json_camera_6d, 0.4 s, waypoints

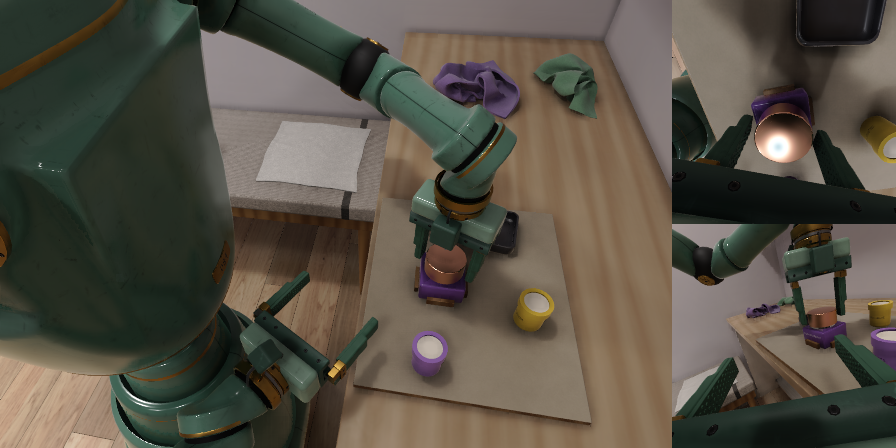R -2 108 611, 64 -59 50, 77 45 -45, 110. L 161 53 658, 3 67 74, 83 39 -39, 70. Base. Camera 601, -4 -67 -74
{"right": {"position": [-0.002, 0.108, 0.611], "rotation": [-0.041, -0.669, -0.742, 0.768, 0.454, -0.452], "gripper": 0.110}, "left": {"position": [0.161, 0.053, 0.658], "rotation": [0.557, -0.629, 0.543, 0.830, 0.394, -0.395], "gripper": 0.070}, "base": [0.000, 0.000, 0.000]}

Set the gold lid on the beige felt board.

{"right": {"position": [-0.002, 0.108, 0.611], "rotation": [-0.041, -0.669, -0.742, 0.768, 0.454, -0.452], "gripper": 0.110}, "left": {"position": [0.160, 0.053, 0.659], "rotation": [0.992, -0.113, 0.058, 0.123, 0.732, -0.670], "gripper": 0.070}, "base": [0.000, 0.000, 0.000]}
